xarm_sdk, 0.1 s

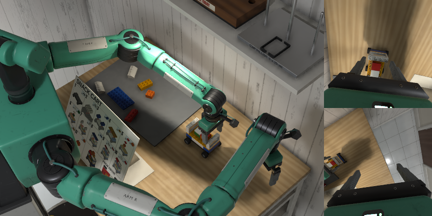R 655 -413 321, 0 0 -100, 0 -100 0, 110. L 653 -105 116, 0 1 -100, -95 -31 0, 72. Base. Camera 116 -1002 1580, 22 59 -78, 90 -42 -6
right.set_servo_cartesian([654.9, -413.4, 320.7, -180.0, 0.1, 0.0])
right.set_gripper_position(850)
left.set_servo_cartesian([652.6, -104.8, 115.7, -179.8, 0.2, -71.7])
left.set_gripper_position(556)
base.move(0.0, 0.0, 0.0)

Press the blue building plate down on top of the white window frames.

right.set_servo_cartesian([654.9, -413.0, 320.7, -180.0, 0.1, 0.0])
left.set_servo_cartesian([636.1, -74.6, 132.1, -179.9, 0.3, -71.9])
base.move(-0.1, 0.0, 0.0)
